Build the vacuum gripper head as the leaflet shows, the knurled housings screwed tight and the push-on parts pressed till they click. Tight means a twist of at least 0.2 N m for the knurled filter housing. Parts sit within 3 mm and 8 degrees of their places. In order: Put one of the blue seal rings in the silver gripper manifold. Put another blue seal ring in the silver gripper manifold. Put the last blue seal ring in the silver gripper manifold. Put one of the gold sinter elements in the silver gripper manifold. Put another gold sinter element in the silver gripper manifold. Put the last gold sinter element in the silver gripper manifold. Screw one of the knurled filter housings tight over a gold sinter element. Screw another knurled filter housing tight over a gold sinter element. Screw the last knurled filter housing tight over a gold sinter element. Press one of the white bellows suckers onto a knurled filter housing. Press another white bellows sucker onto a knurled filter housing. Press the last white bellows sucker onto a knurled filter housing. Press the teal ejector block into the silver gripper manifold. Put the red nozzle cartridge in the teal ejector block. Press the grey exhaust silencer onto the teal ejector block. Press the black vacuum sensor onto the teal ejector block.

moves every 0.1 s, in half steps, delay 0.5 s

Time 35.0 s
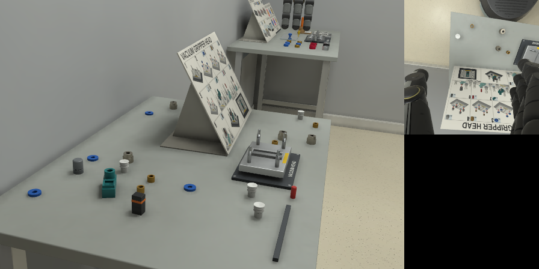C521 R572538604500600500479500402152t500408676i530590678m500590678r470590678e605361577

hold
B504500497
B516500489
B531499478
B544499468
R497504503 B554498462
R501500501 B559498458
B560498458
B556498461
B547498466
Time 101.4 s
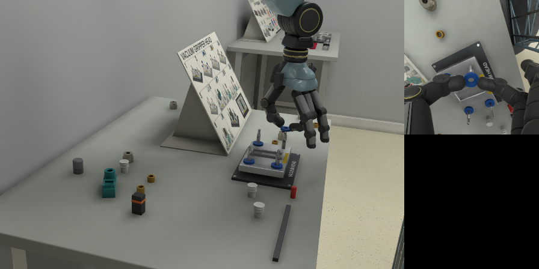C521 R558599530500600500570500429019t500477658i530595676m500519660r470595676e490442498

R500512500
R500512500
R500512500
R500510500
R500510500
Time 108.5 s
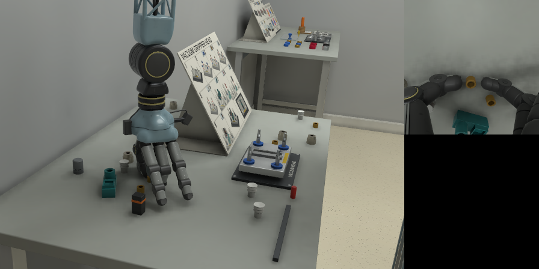C521 R475621491501600497548497412030t500472658i530625657m500526661r470625657e489437500

Rt500499499i500499501m500495498r500499501
Rt500506495i500494505m500487492r500494505
Rt500512492i500493506m500479486r500493506
R500494500i500492506m500480487r500492506
R500484500t500513494i500492506m500479489r500492506
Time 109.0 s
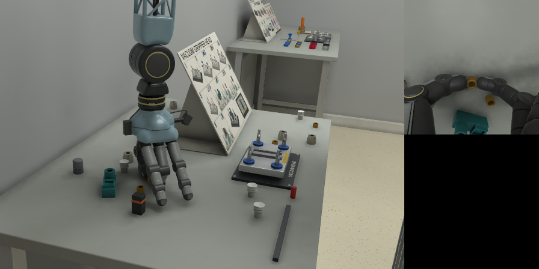C521 R475621491501600497548497412014t500480658i530625657m500518660r470625657e489437500

R500472500t500512494i500492506m500480489r500492506
R502456501i500492505m500481490r500492505
R502440501t500510495i500492505m500482491r500492505
R511426502t500509496i500492505m500484492r500492505
R521416504t500508496i500492505m500485492r500492505
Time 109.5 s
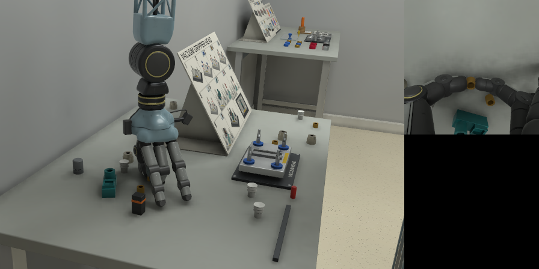C521 R475620491501600497548497412010t500481656i530617664m500515658r470617663e490437500

R539414509i500492505m500487493r500492505
R561420514501498498500t500507497i500494503m500488494r500492504
R581442520499496497500t500506497i500497501m500489494
R596466522m500489495
R604488528500496500500t500505498i500498501m500490495r500498501e505486489
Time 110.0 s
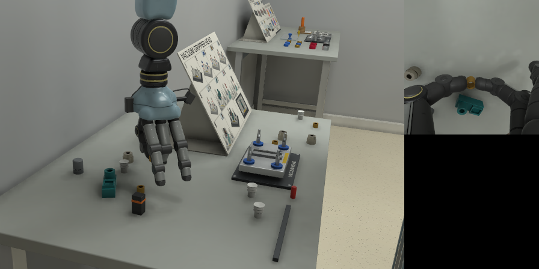C521 R477606491501600497548497412010t500481657i530605672m500514659r470605671e490424500

R605498526500496500500i500497501e501502484
R605502526501496498500e498512484
R604502528501496498500e498518482
R599504527m500491495e496526481
R596510525501496498500
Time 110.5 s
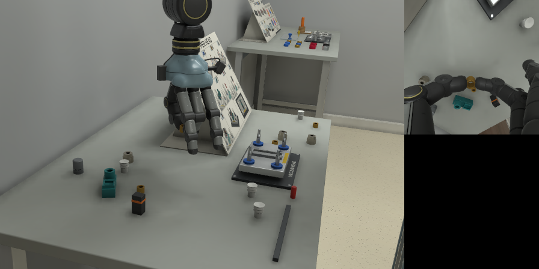C521 R496590496501600497549496413011t500481657i530597675m500515660r470596676e494406499

R581522520
R559532515
R533536508
R513536502
R503524499
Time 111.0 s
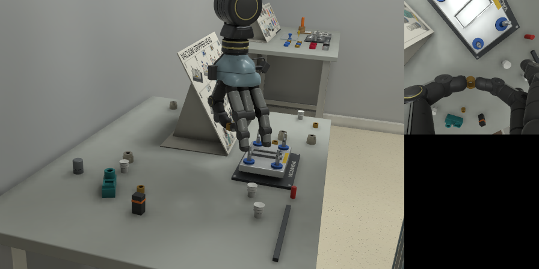C521 R522591502501600497552497415011t500481657i530594676m500515660r470595676e494409495

hold
hold
hold
R500500500
R500504500
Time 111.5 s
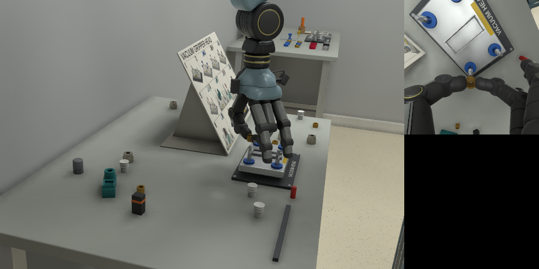C521 R533599505502600497553497415011t500481657i530594676m500515660r470595676e492422491

R502508501
R502510501499500502500
R500510500
R500510500
R502510501
R502512501
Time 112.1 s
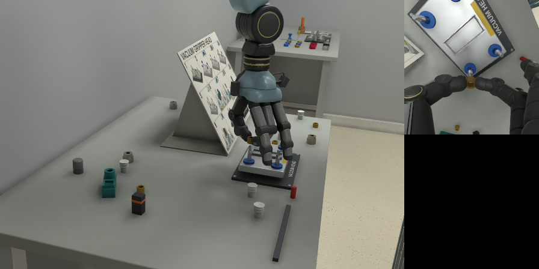C521 R533600505502600498553497415011t500481657i530594676m500515660r470595676e492423491

R502512501
R500510500
R500510500
R500510500
R500512500
